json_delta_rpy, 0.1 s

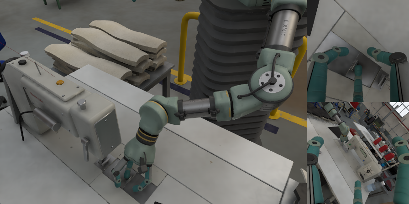R 427 -104 419, 21 97 -16, 96 -17 22, 142, tips 0 -82 147, 71 41 147, -71 41 147. L 561 521 25, 43 32 -84, 78 34 52, 44, tips 0 30 147, 26 -15 147, -27 -14 147. Camera 510 860 623, -8 -75 -65, -99 12 -2

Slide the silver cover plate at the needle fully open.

{"right": {"position": {"x": 0.0, "y": 0.1, "z": 0.0}}, "left": {"position": {"x": -9.5, "y": 9.5, "z": 0.1}, "grip": 0.32}}
